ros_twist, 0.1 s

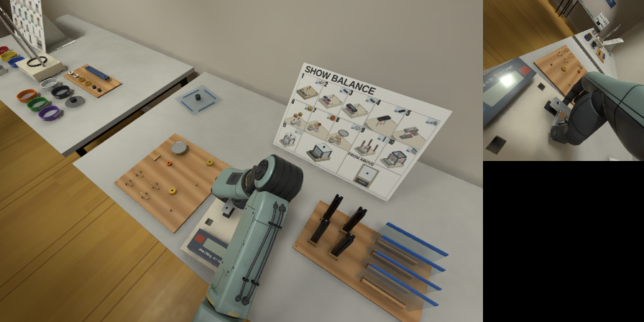R 498 326 75, 15 2 -99, -39 92 -4, 35, tips 19 19 149, 20 90 150, 8 54 76, -13 52 67. Base. Camera 347 68 661, 34 50 -79, 80 -60 -3

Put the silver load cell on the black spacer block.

twist: {linear: {x: 0.001, y: 0.001, z: -0.021}, angular: {x: 0.00, y: 0.00, z: 0.00}}
gripper: {position: 0.020}
thumb: {thumb_x: 0.000, thumb_y: 0.000, thumb_z: 0.000}
index: {index_x: 0.000, index_y: 0.000, index_z: 0.000}
middle: {middle_x: 0.000, middle_y: 0.000, middle_z: 0.000}
ring: {ring_x: 0.000, ring_y: 0.000, ring_z: 0.000}
cmd_vel: {linear: {x: 0.000, y: 0.000}, angular: {z: 0.00}}
